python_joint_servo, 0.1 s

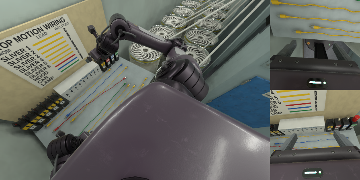R joints 31 66 -17 126 -73 -40 119, 539 -283 351, 77 -1 -64, 0 -100 1, 110. L joints -22 5 -23 132 -11 -110 33, 286 107 132, 0 0 -100, 0 -100 0, 110. Torso joints 871. Base. Head -55 60. Camera 84 -48 716, 29 -41 -86, -82 -57 0
right.servo_j([0.547, 1.146, -0.304, 2.191, -1.266, -0.704, 2.075])
right.gripper.move(0.110)
left.servo_j([-0.382, 0.095, -0.402, 2.305, -0.189, -1.924, 0.584])
left.gripper.move(0.110)
torso.move(0.871)
base.move(0.000, 0.000, 0.000)
head.move(-0.961, 1.049)

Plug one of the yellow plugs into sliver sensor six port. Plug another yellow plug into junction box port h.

right.servo_j([0.534, 1.155, -0.295, 2.186, -1.250, -0.695, 2.063])
left.servo_j([-0.372, 0.095, -0.411, 2.299, -0.190, -1.930, 0.594])
base.move(0.029, -0.031, -0.048)
head.move(-0.959, 1.048)
